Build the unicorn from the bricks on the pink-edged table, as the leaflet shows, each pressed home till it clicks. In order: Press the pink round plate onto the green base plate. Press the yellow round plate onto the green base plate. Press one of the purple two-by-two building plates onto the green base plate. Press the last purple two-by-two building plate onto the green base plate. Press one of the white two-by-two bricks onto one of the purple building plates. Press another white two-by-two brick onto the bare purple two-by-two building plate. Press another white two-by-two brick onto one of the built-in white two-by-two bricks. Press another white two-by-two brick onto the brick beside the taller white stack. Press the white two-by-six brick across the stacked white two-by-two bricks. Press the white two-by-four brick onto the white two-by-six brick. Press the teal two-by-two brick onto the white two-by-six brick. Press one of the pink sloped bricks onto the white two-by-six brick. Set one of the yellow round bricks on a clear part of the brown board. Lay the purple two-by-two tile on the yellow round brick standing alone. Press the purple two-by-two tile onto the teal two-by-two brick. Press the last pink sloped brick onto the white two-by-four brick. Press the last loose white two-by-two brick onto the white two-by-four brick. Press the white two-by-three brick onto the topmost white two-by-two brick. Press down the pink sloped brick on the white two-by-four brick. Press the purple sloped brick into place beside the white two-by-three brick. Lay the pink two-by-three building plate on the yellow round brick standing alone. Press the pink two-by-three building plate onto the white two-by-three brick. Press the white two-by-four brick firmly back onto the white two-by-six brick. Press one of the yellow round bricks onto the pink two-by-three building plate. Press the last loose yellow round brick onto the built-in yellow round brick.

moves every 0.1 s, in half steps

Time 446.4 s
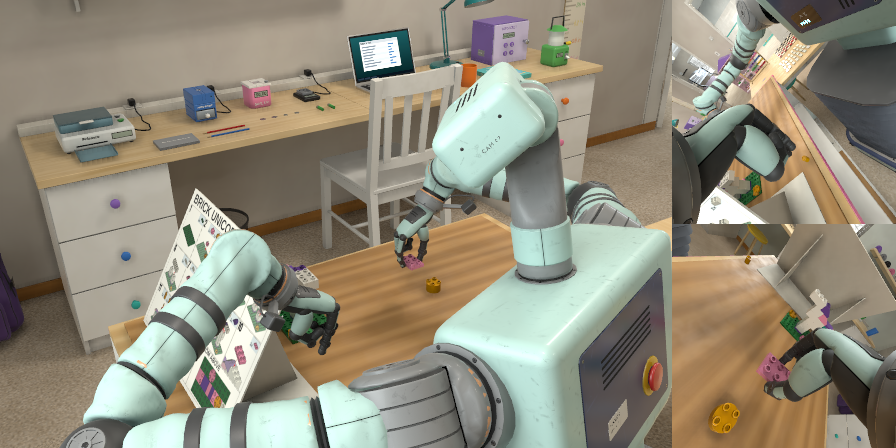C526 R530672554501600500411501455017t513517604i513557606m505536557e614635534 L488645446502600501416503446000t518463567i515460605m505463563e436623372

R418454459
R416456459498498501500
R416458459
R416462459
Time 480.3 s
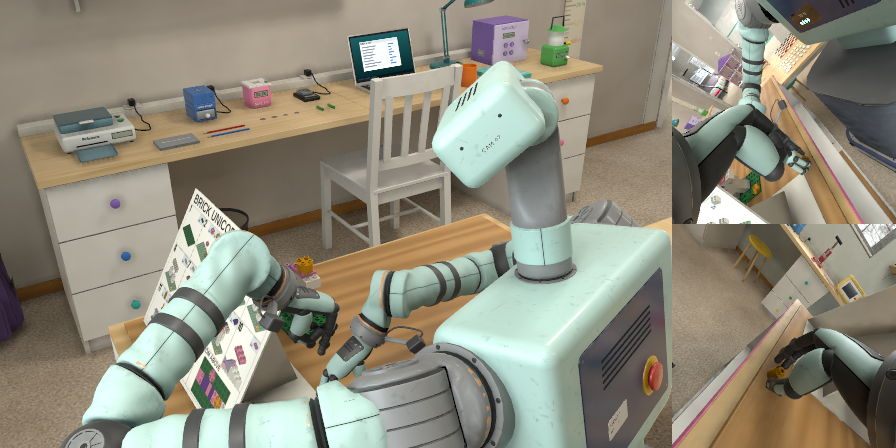C526 R496691469498600499411497454021t513523604i520555606m505557605e575659523 L488645445503600501416503446000t518463567i515460605m505463563e436623372

Ri500494500m500495500
Rt500504500i500494500m500495500
Rt500503500i500495500m500495500
Rt500503500m500495500
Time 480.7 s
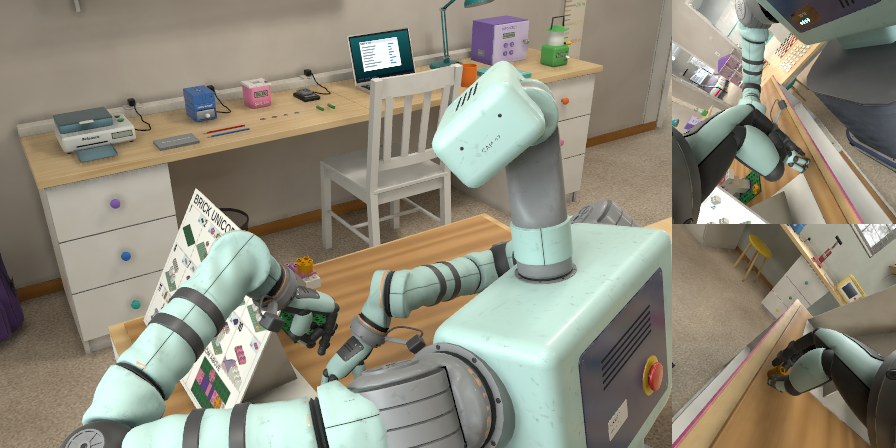C526 R496691469498600499411497454011t513526604i520549606m505551606e575659524 L488645445503600501416503446000t518463567i515460605m505463563e436623372

Rt500501499i500498499m500499499
Rt500504499i500497499
Rm500500499
Rt501506499i500497499m500498500
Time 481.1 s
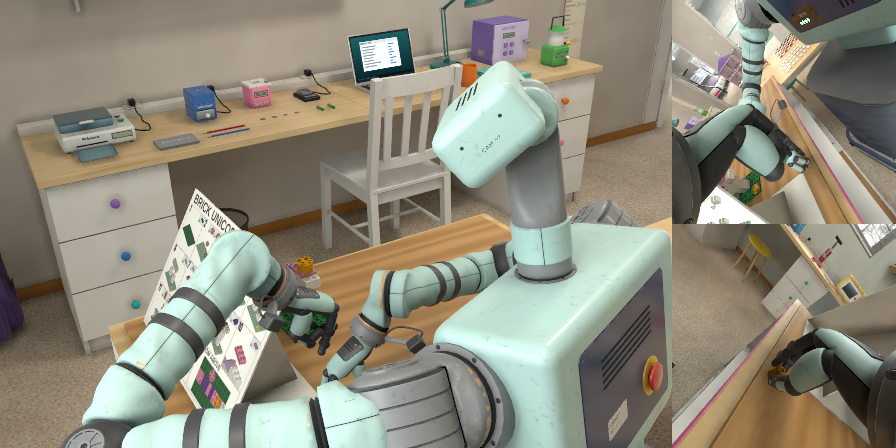C526 R496691469498600499411497454010t512527604i520549606m505551605e575659524 L488645445503600501416503446000t518463567i515460605m505463563e436623372

R503496500
R503492500i499496499m500497499
R502486499
R502476499
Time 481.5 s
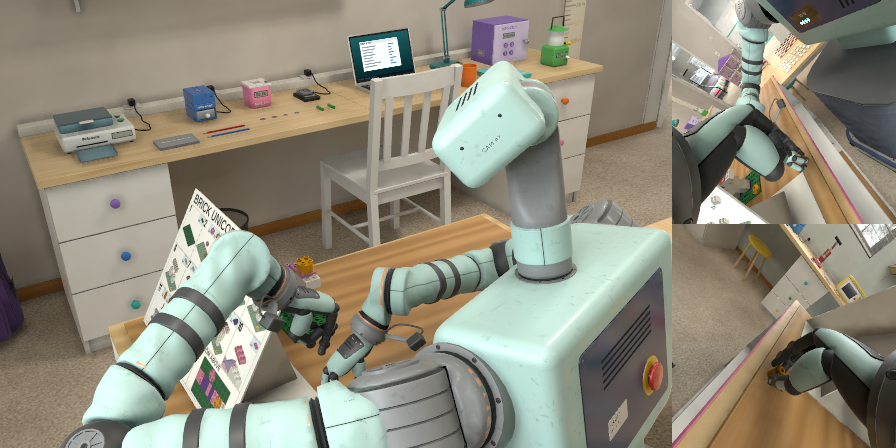C526 R496689469498600499411497454010t513527604i520548606m505550605e575659524 L488645445503600501416503446000t518463567i515460605m505463563e436623372

R502466499e490488506
R502462499t501506498
R502462499
R500470500
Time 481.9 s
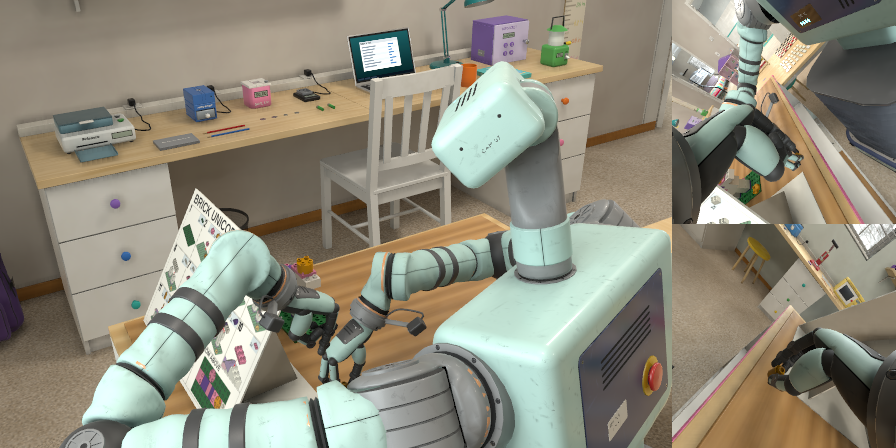C526 R496681469498600499411497454009t513527604i520548606m505550605e573655526 L488645445503600501416503446000t518463567i515460605m505463563e436623372

R502482499
hold
hold
hold
R497488513
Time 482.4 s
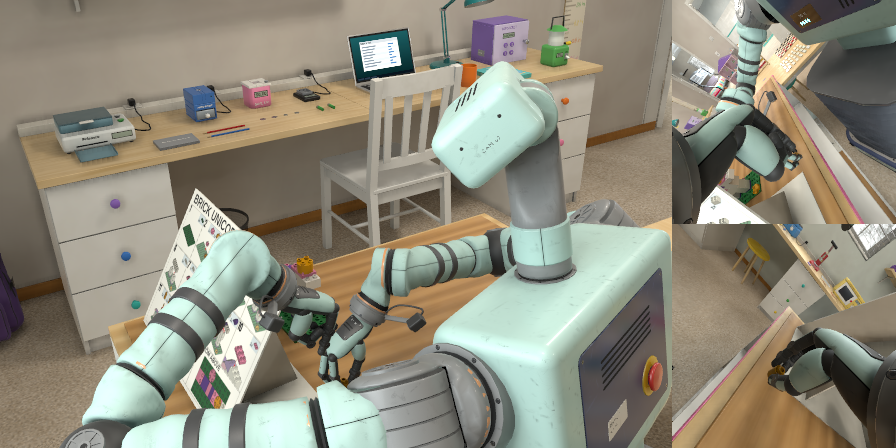C526 R496680469498600499411497454009t513527604i520548606m505550605e572654526 L488645445503600501416503446000t518463567i515460605m505463563e436623372

R493476526
R487460547
R482446565498498501500
R478440576497498500500
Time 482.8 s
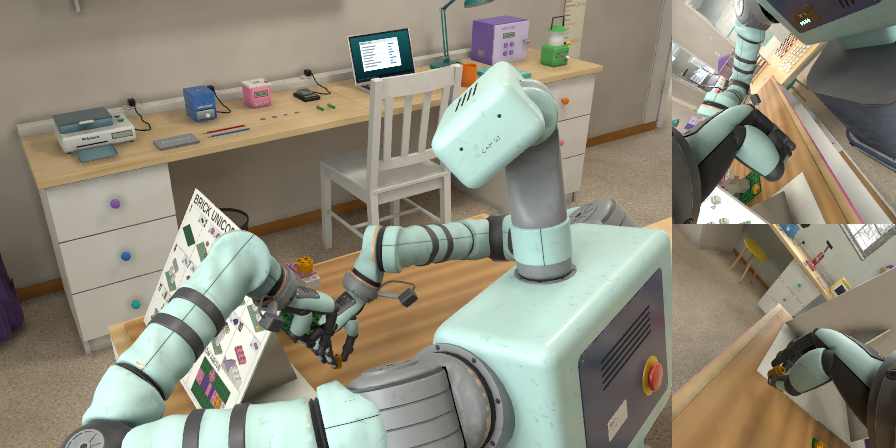C526 R493674477498600498411497454009t513527604i520548606m505550605e573646531 L488645445503600501416503446000t518463567i515460605m505463563e436623372

R479438580e503458519
R477438582497498500500
R476440580
R476442583498498501500
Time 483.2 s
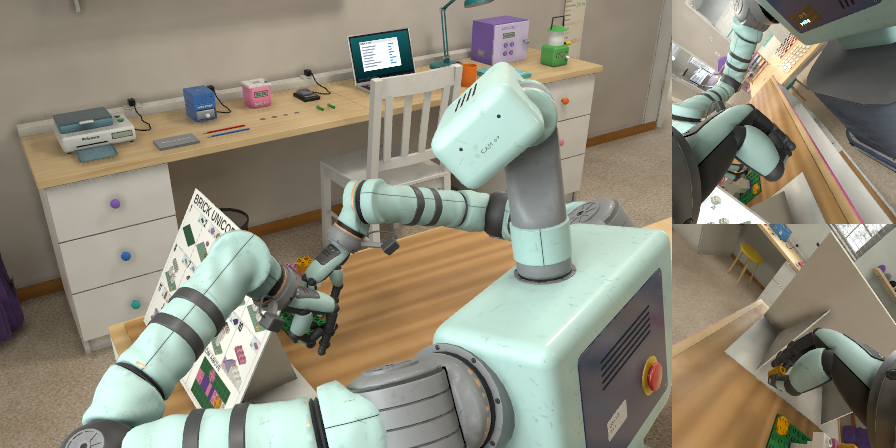C526 R488661495498600496412497453009t513527604i520548606m505550605e574637534 L488645445503600501416503446000t518463567i515460605m505463563e436623372

R477446585498498501500
R477448585499498498500
R476452583499498498500
R478462576
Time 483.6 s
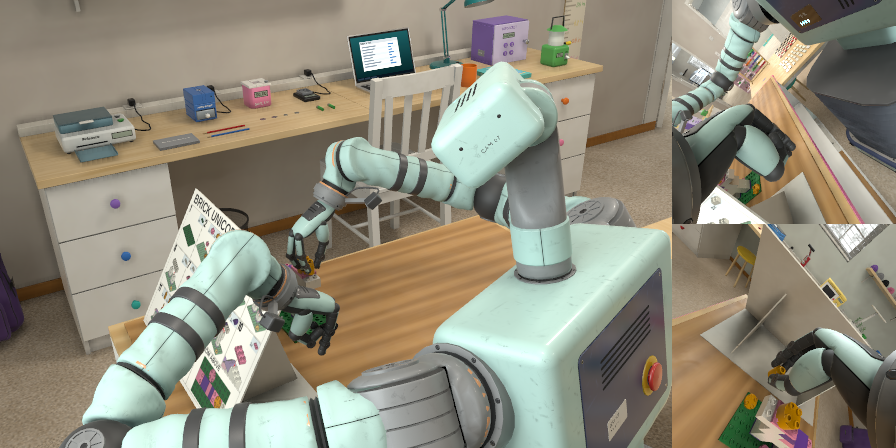C526 R481649516499600494413496451009t513527604i520548606m505550605e570629535 L488645445502600501416503446000t518463567i515460605m505463563e436623372

R482474565501500502500
R488492542501500502500
R495506519
hold
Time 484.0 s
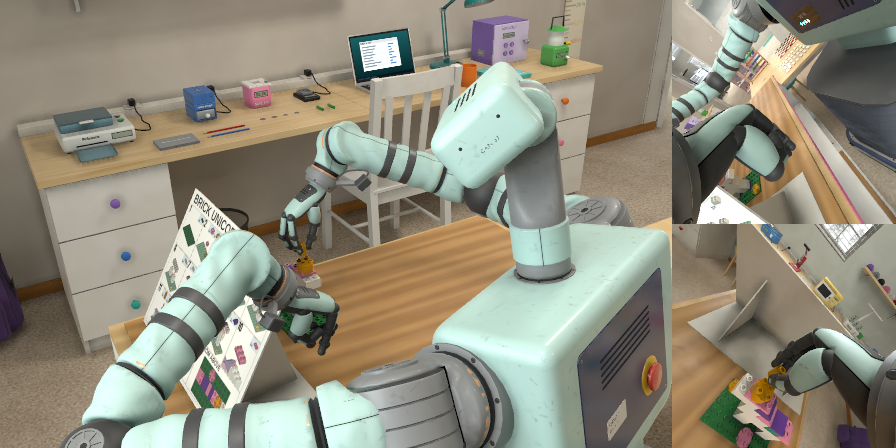C526 R478647527499600493413495450009t513527604i520548606m505550605e567627535 L488645445503600501416503446000t518463567i515460605m505463563e436623372

R501500502
hold
hold
hold
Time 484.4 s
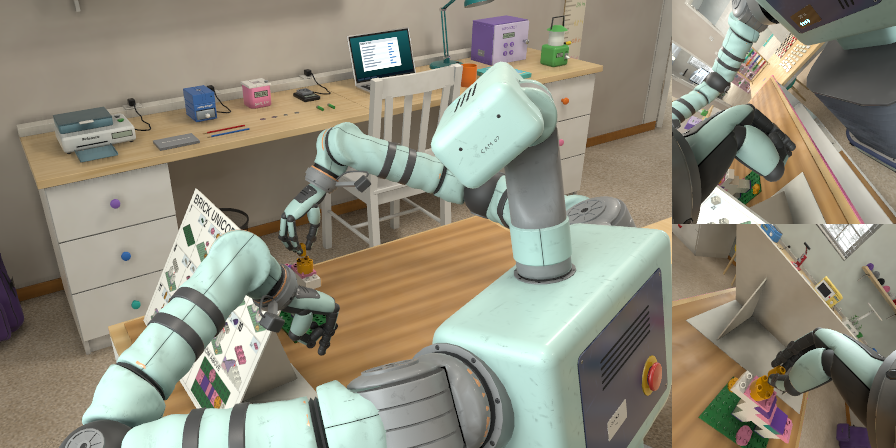C526 R478647527499600494413496450009t513527604i520548606m505550605e567627535 L488645445503600501416503446000t518463567i515460605m505463563e436623372

R503504497
R503512497498498501500
R503516497
R503514497
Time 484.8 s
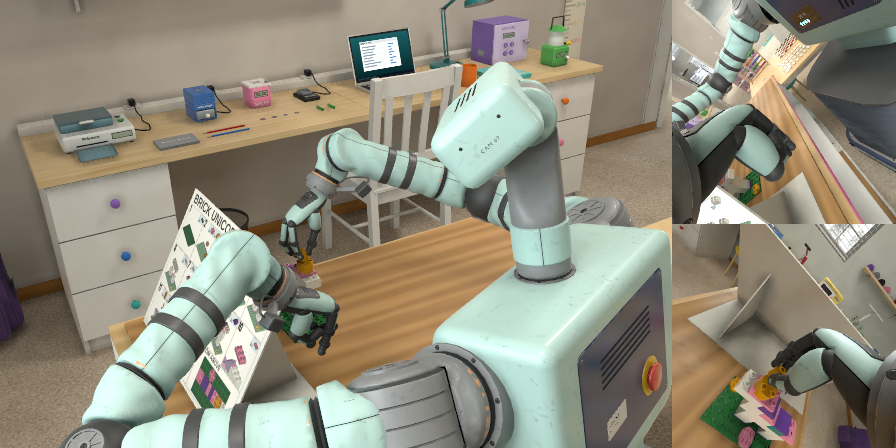C526 R478650527498600493414495450009t513527604i520548606m505550605e567629535 L488645445503600501416503446000t518463567i515460605m505463563e436623372

R502508499
R502504499
R502502499
hold
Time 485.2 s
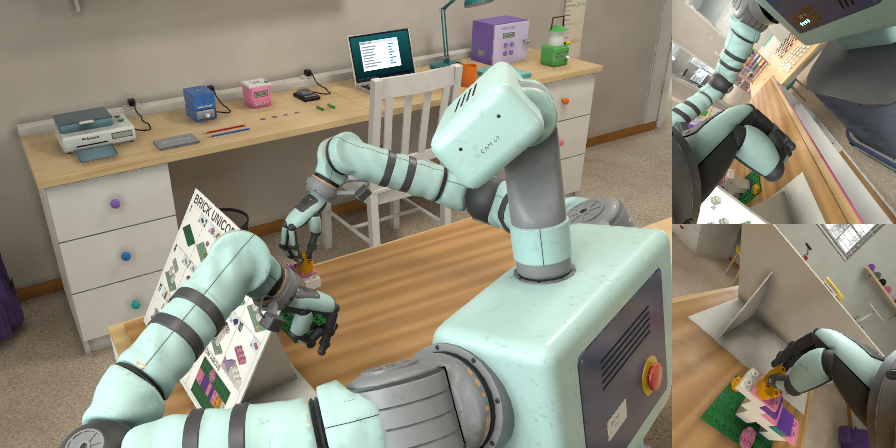C526 R478652527498600493414495450009t513528604i520548606m505550605e567630534 L488645445503600501416503446000t518463567i515460605m505463563e436623372

hold
hold
hold
R502500499t501509498i499495498m500496499
Rt501513496i498493497m500494498
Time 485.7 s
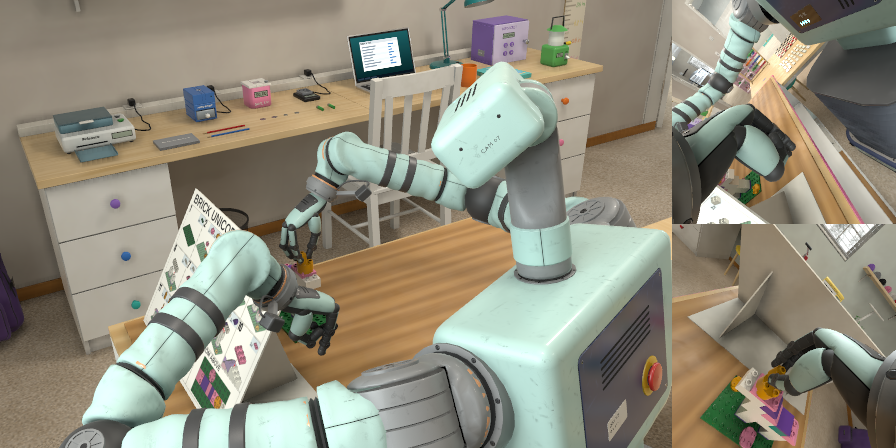C526 R478652527498600493414495450009t513528604i520547606m505550605e567630534 L488645445503600501416503446000t518463567i515460605m505463563e436623372

R503502500
R503506500t501513496m499494497
R502508499
R502508499
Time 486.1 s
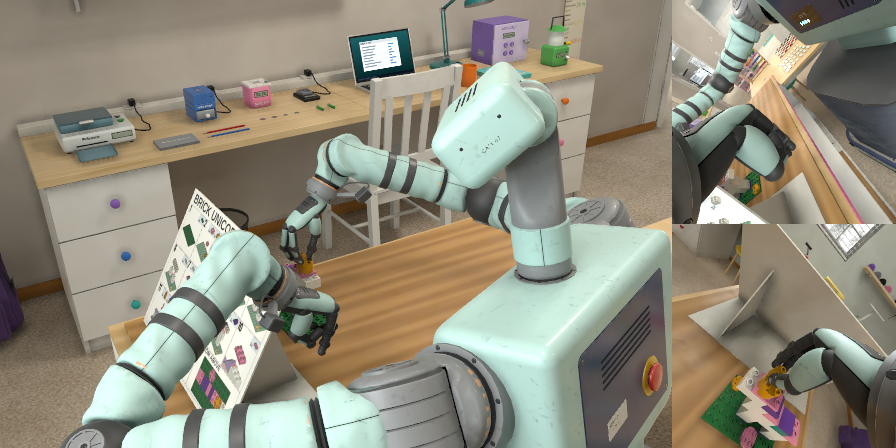C526 R478653527498600493414495450008t513528604i520547605m505550605e567630534 L488645445503600501416503446000t518463567i515460605m505463563e436623372

hold
hold
hold
R502500499t500506498i499497499m500497499
R503496497t500501500i500499500m500500501
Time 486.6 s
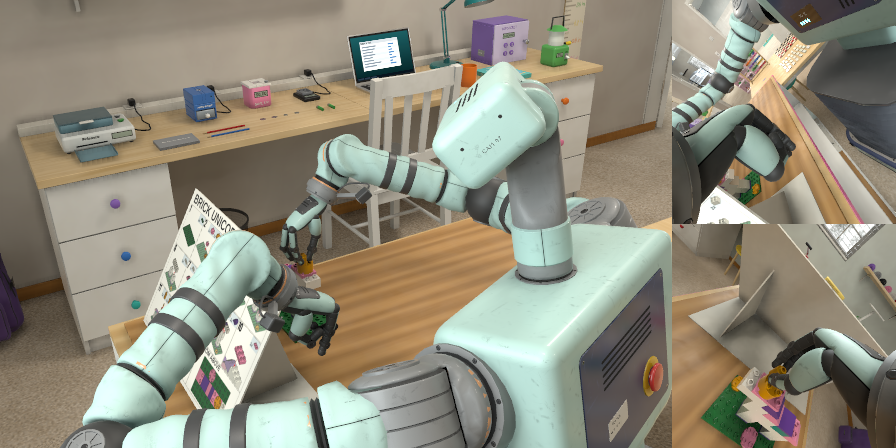C526 R478653526498600493414495450008t513528604i519547605m505550605e567630534 L488645445503600501416503446000t518463567i515460605m505463563e436623372

R503494497t500499500i500501500m500501500
R502490499t500499500i500502500m500502500
R503482497t500498500i500502500
R503474497t500501500i500499500m500499500
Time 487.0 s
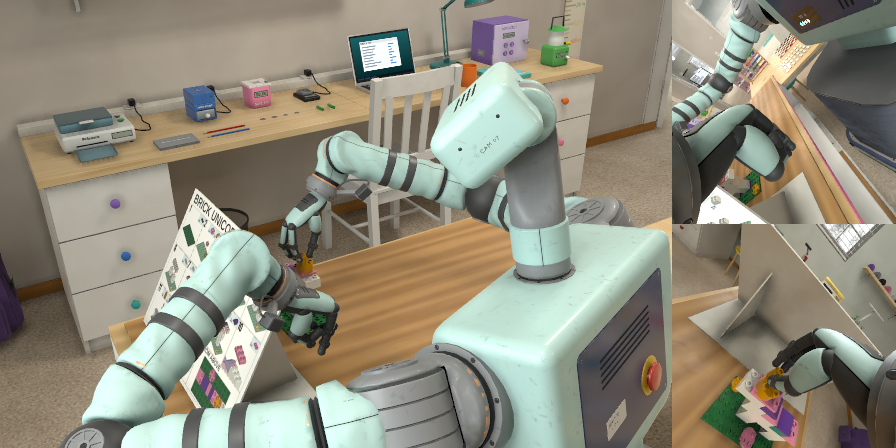C526 R478650526498600493414495450013t513526604i520550606m505552605e567629534 L488645445503600501416503446000t518463567i515460605m505463563e436623372

R506470498t500496500i500505500m500504500
R509470498t500490500i500513500m500511500
R516476497t500484500i500514500m500516500
R523482496t500481500i500520500m501518500
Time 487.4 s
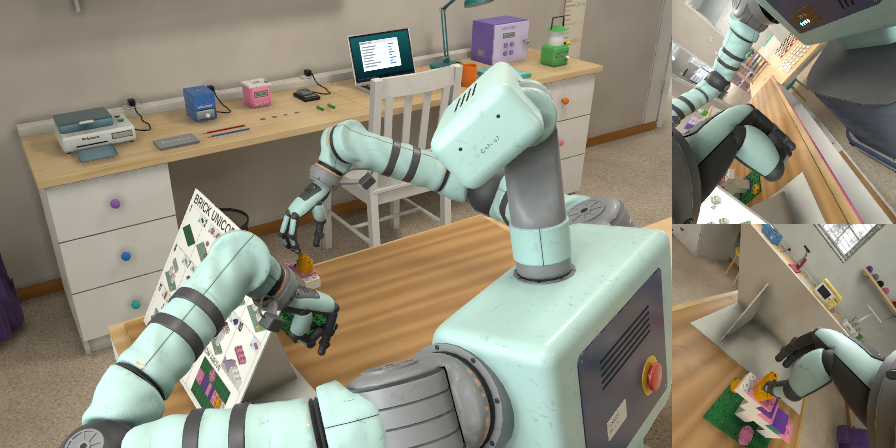C526 R481645526498600493414495450036t513515605i520562606m505564605e568626535 L488645445503600501416503446000t518463567i515460605m505463563e436623372

R523488496i500516500m501514500
R519494497t500491500
R512496498m500504500
R506496498
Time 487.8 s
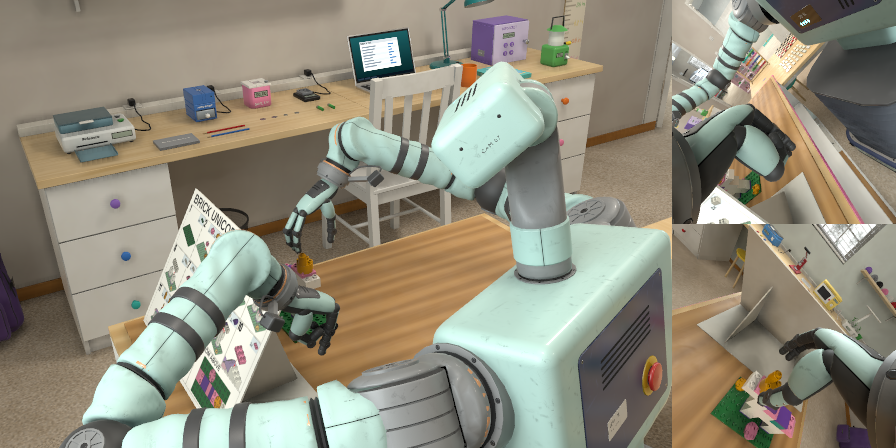C526 R484644526498600493414495450060t513503605i520575606m505575605e572626536 L488645445503600501416503446000t518463567i515460605m505463563e436623372

hold
hold
R515498506500504500500t500497500i500504500m500503500
R532498513500508500500t500492500i500509500m500509500
R555500525500516500500t500491500i500509500m500510500
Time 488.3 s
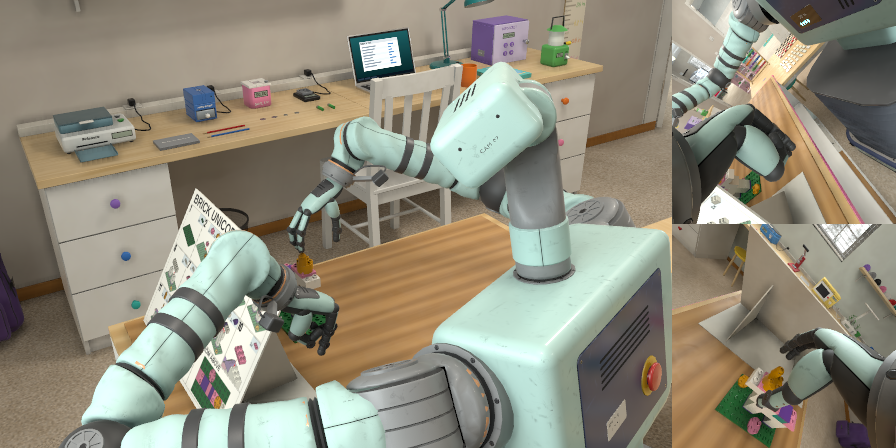C526 R487644527498600493412495452067t513499605i520580606m505579605e576626537 L487645445503600501416503446000t518463567i515460605m505463563e436623372

R571504535500526500500m500507500
R580512540499532498500
R582520538499536498500
R578532537500536500500e593508492
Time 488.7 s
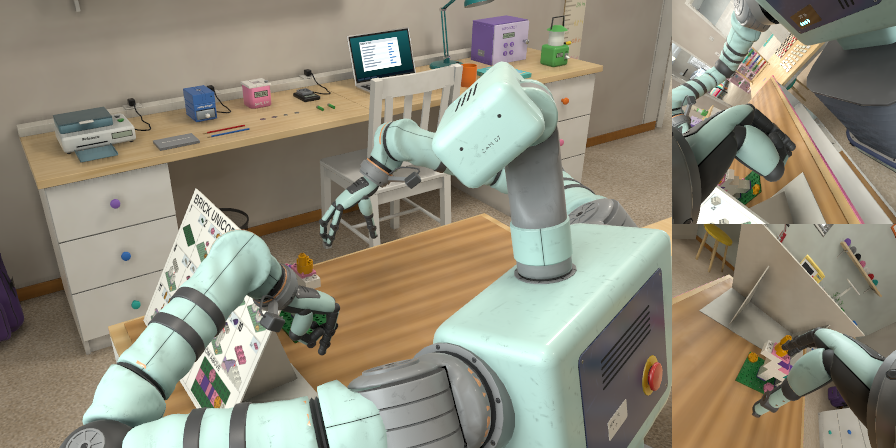C526 R503648536496600494403495474080t513493604i520585606m505586605e596626539 L488645445503600501416503446000t518463567i515460605m505463563e436623372

R571540535500534500500e583510487
R561542529499530498500
R551538523499522498500
R534526516502514499500
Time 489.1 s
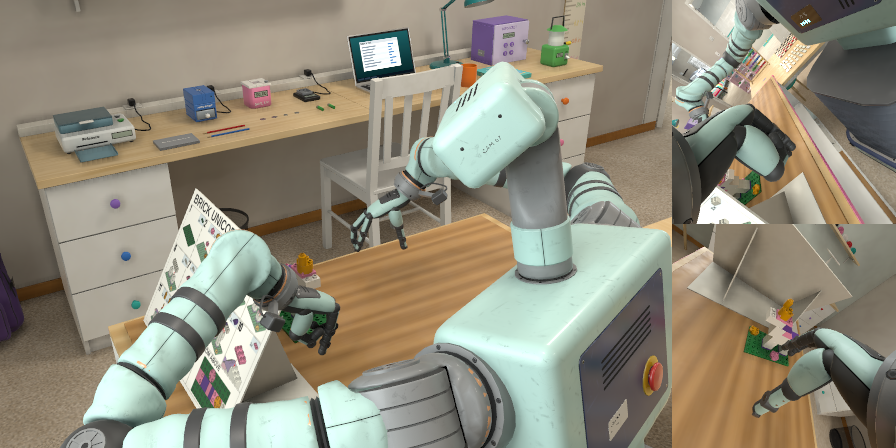C526 R517657543495600494400495497080t513493604i520585606m505586605e613627536 L488645445503600501416503446000t518463567i515460605m505463563e436623372

R521514509
R510506502500502500500
hold
hold
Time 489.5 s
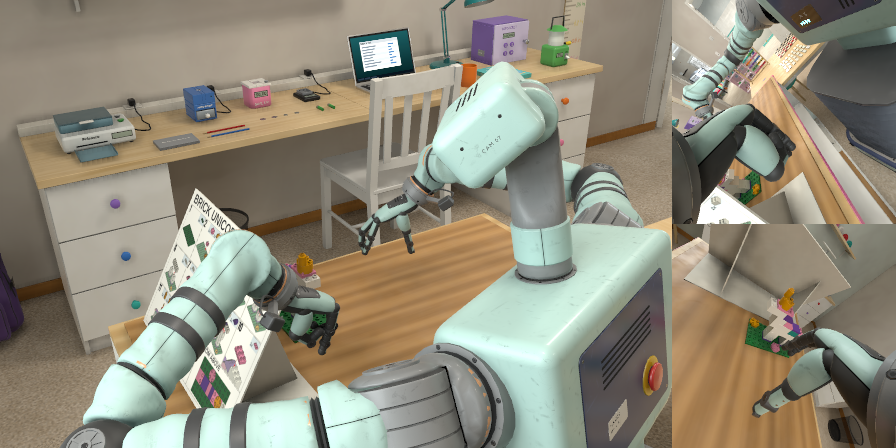C526 R520659544495600495400495500080t513493604i520585606m505586605e616627535 L488645445503600501416503446000t518463567i515460605m505463563e436623372

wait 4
R500496497
hold
hold
hold
Lt500500507i499493502m500500503
Lt499506523i499477504m499499517
Lt497526535i501463502m499481535
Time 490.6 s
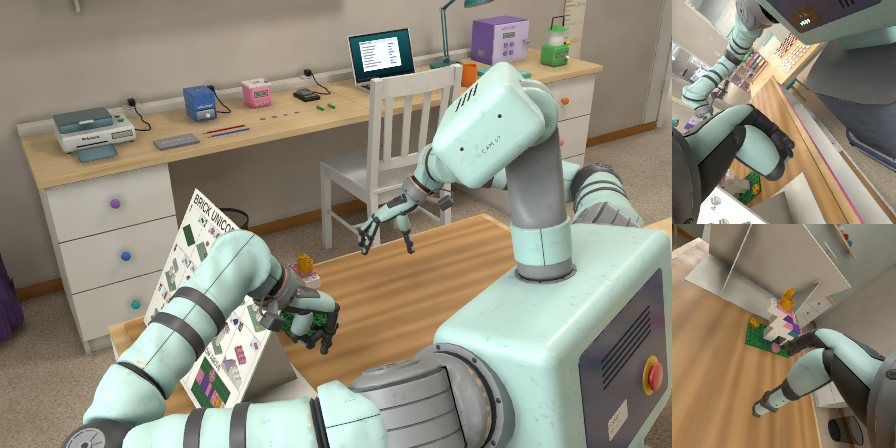C526 R519659544495600495400495500080t513493604i520585606m505586605e616627535 L488645445503600501416503446000t517463576i514452607m505464568e436623372

Lt495545528i502465499m499454537
Lt496541514i502474496m499455524
Lt498524502i502483496m499469508
Lt500510498i502490497m500484500
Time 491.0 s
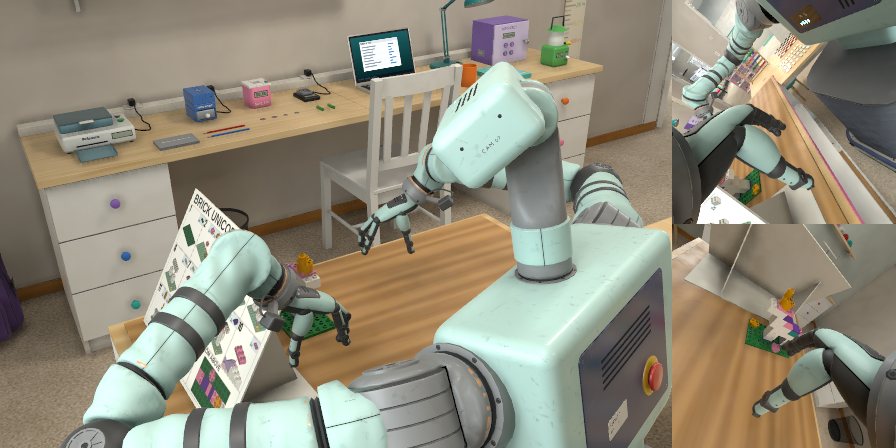C526 R519659544495600495400495500080t513493604i520585606m505586605e616627535 L488645445503600501416503446076t512506604i516417606m503419606e436623372

Lt500504499i502494498m500491500
hold
hold
hold
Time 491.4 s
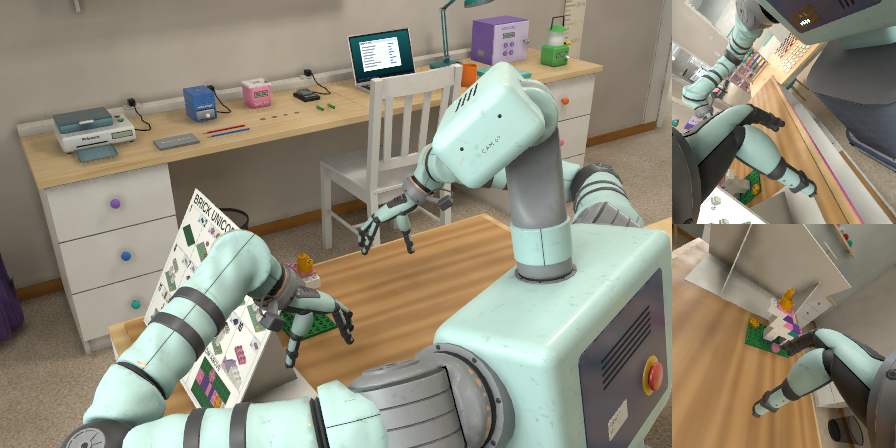C526 R519659544495600495400495500080t513493604i520585606m505586605e616627535 L488645445503600501416503446081t512510603i517414605m503411606e436623372

hold
hold
hold
hold
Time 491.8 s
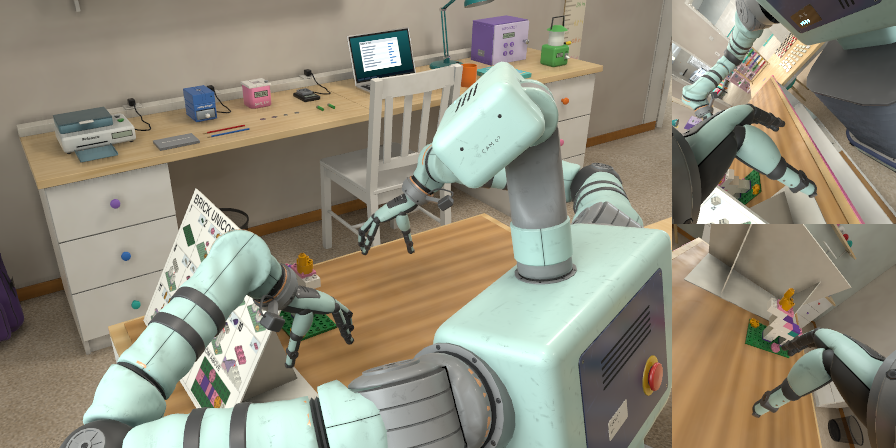C526 R519659544495600495400495500080t513493604i520585606m505586605e616627535 L488645445503600501416503446081t512510603i518414605m503410606e436623372

hold
hold
hold
hold
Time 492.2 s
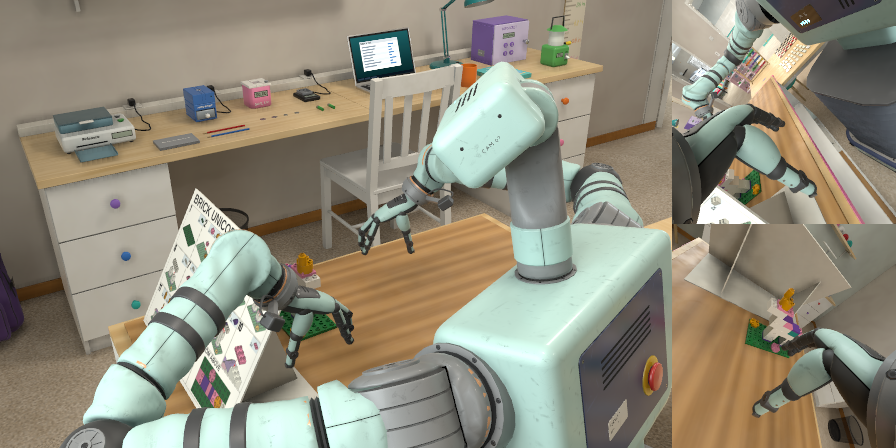C526 R519659544495600495400495500080t513493604i520585606m505586605e616627535 L488645445503600501416503446081t512510603i518414605m503410606e436623372

done
